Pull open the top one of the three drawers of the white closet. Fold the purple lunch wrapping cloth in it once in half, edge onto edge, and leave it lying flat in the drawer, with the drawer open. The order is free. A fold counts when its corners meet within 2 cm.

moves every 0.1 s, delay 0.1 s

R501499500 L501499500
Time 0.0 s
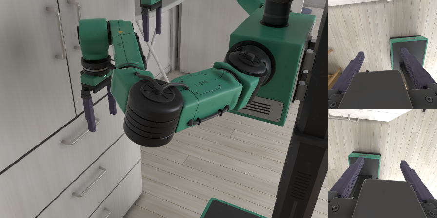C532 R487606547500600500545500589080e560557554 L459623432500600500545500589080e495573368

R501497500 L501497500
R501490500e499491500 L501490500e499491501
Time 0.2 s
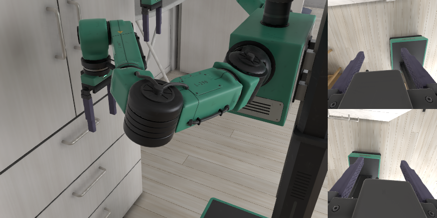C532 R487605547500600500545500589080e560557554 L459622432500600500545500589080e495573368

R501482500e499482500 L501482500e499482501
R502476499e499477500 L502476499e499477501
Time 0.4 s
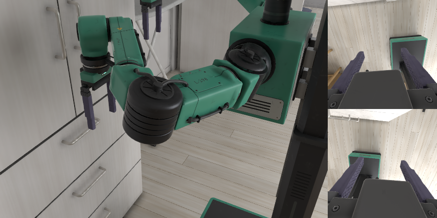C532 R486601548500600500545500589080e560553554 L458618433500600500545500589080e495569368

R502473499e499477499 L502473499e499476501
R501472500e498477498 L501473500e499476502
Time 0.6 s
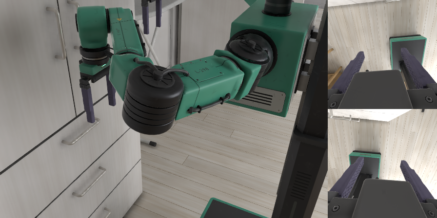C532 R487596547500600500545500589080e560548554 L459612432500600500545500589080e495564368

R501477500e498479499 L500477500e499479502
R501480500e499480500 L500479500e499480501
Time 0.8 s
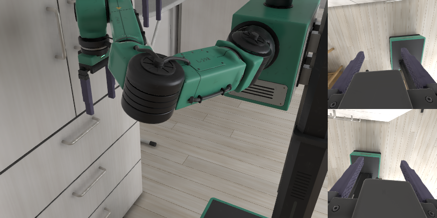C532 R487590547500600500545500589080e560543554 L459607432500600500545500589080e495559368

R501483500e499480501 L501482500e500479500
R501489500e500485501 L502489500e500484500
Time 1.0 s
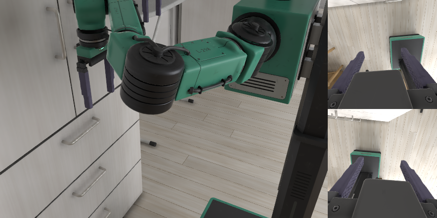C532 R487587547500600500545500589080e560539554 L458603432500600500545500589080e495555368

hold
hold
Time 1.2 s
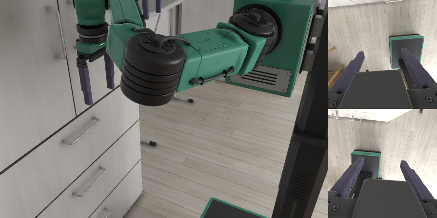C532 R487586547500600500545500589080e560537554 L459602432500600500545500589080e495553368

hold
hold
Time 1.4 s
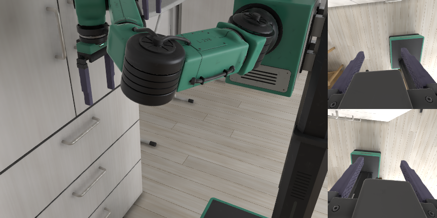C532 R487586548500600500545500589080e560537554 L459603432500600500545500589080e495553368

hold
R499504496501497501500
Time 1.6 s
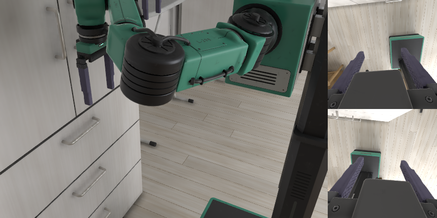C532 R486586547500600500545500589080e560537554 L459603432500600500545500589080e495553368

R494512491503493503493
R488522484505487505500
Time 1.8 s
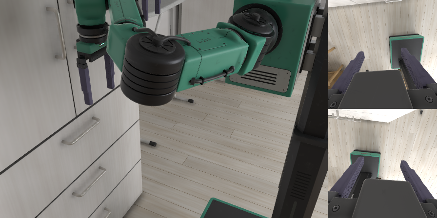C532 R485588546498600502541499591080e560538554 L459602432500600500545500589080e495553368

R483530477506481506487
R479534473507478507500
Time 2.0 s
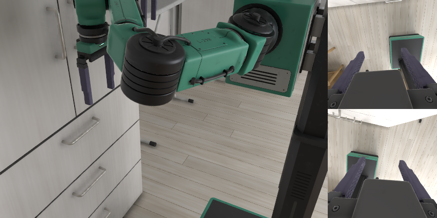C532 R481595541494600506528496596067e558540554 L459602432500600500545500589080e495553368

R478536472507477508494
R478537472507477508500e486511495
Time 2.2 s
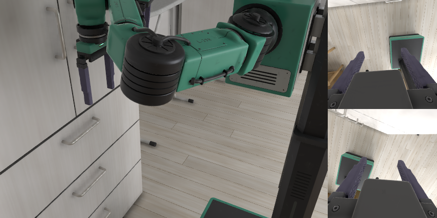C532 R476603535487599510511492599061e555543553 L459603432500600500545500589080e495553368

R478537471508477509494e484510493 L501499500
R478537471508477509500
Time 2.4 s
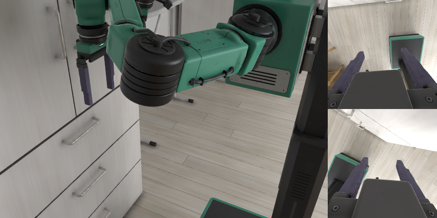C532 R471611529479597513495486599055e552545552 L459603432500600500545500589080e495554368

R477537470507477508494
R477537471507477508500
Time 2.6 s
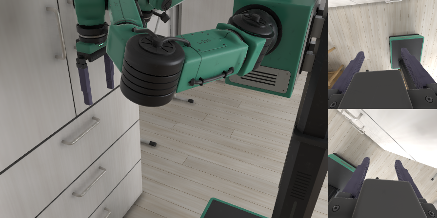C532 R466620522472595514479480596049e548548550 L458602432500600500545500589080e495553368

R477537471508476509494
R477537470508476509500
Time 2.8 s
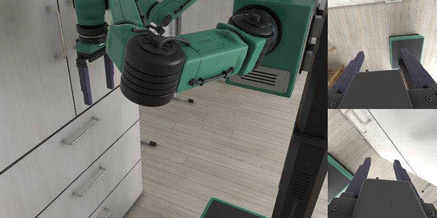C532 R461628516464592513464473589043e543553547 L458603432500600500545500589080e495553368

R478537470508477509494
R478536470507477509500e482522482
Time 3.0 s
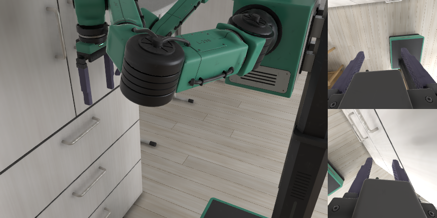C532 R456636509456589512451465580037e539558544 L458603432500600500545500589080e495553368

R478536470507476509494e483522480
R477536470508476509500
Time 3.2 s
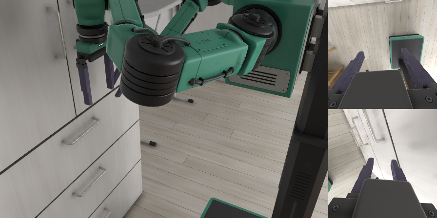C532 R451644502449586508440458568031e536562539 L458603432500600500545500589080e495553368

R478536470508477509495
R478534473507479508500
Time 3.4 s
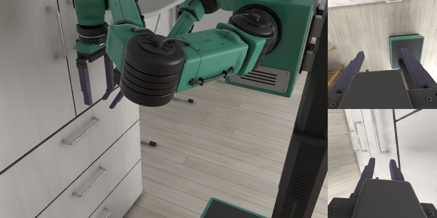C532 R446652495443582504432451554026e533569534 L458603432500600500545500589080e495553368

R479531477505482507500e494534475
R481527486503488505500e497532476
